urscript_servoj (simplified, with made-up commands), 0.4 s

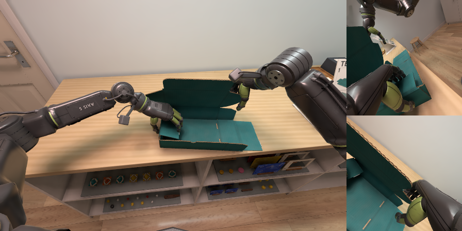R joints 67 32 -50 102 49 -88 36, 556 -120 1027, 5 1 -100, 96 28 5, 50, tips 15 14 124, 21 79 125, 4 80 125, -13 80 122, -27 82 109. L joints 63 51 -69 101 -76 53 137, 466 112 914, 4 -20 -98, -19 96 -20, 68, tips 15 -5 125, 21 -88 125, 4 -88 125, -12 -89 122, -27 -90 109. Torso joints 412. Base. Head 12 46. Camera 102 16 1383, 68 14 -72, 20 -98 0
right: servoj([1.1755, 0.5668, -0.8701, 1.7878, 0.8549, -1.5413, 0.6277])
right: rq_move(122)
right: set_thumb([0.015, 0.014, 0.124])
right: set_index([0.021, 0.079, 0.125])
right: set_middle([0.004, 0.080, 0.125])
right: set_ring([-0.013, 0.080, 0.122])
right: set_little([-0.027, 0.082, 0.109])
left: servoj([1.1011, 0.8851, -1.2112, 1.7541, -1.3265, 0.9174, 2.3990])
left: rq_move(74)
left: set_thumb([0.015, -0.005, 0.125])
left: set_index([0.021, -0.088, 0.125])
left: set_middle([0.004, -0.088, 0.125])
left: set_ring([-0.012, -0.089, 0.122])
left: set_little([-0.027, -0.090, 0.109])
set_torso([0.412])
set_base([0.000, 0.000, 0.0000])
set_head([0.2010, 0.8008])

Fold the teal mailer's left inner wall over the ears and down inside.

right: servoj([1.2151, 0.5474, -0.8604, 1.7445, 0.8748, -1.5582, 0.6047])
right: rq_move(124)
right: set_index([0.021, 0.078, 0.125])
right: set_ring([-0.012, 0.080, 0.122])
left: servoj([1.1364, 0.8634, -1.2453, 1.7492, -1.3783, 0.9603, 2.4488])
left: rq_move(88)
left: set_thumb([0.015, -0.011, 0.125])
left: set_index([0.021, -0.085, 0.125])
left: set_middle([0.004, -0.087, 0.125])
left: set_ring([-0.012, -0.083, 0.122])
left: set_little([-0.027, -0.085, 0.109])
set_head([0.1999, 0.8003])
